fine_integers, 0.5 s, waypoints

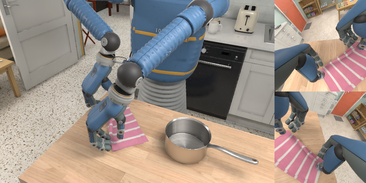R 690 -57 45, -24 19 -95, 73 -61 -31, 25, tips 26 49 198, 37 100 200, 7 100 200, -22 101 193. L 867 89 60, -18 19 -97, -54 80 26, 25, tips 27 -50 198, 37 -100 200, 7 -101 200, -22 -101 194. Camera 1427 462 737, -74 -36 -57, -43 90 1
68953,-5711,4502,-25869,-12128,2077,2521,2631,4916,19784,3672,10017,19950,715,10036,19952,-2182,10093,19343,86694,8866,5988,8812,-28743,-3576,2506,2675,-4953,19807,3721,-10033,19974,738,-10065,19975,-2202,-10115,19355

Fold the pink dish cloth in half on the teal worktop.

66494,-4176,9147,-26626,-12412,1018,2500,2620,4913,19806,3674,10040,19969,716,10114,19960,-2187,10117,19351,81891,12781,9149,8904,-29027,-2862,2490,2672,-4964,19807,3722,-10081,19986,743,-10116,19984,-2199,-10131,19338
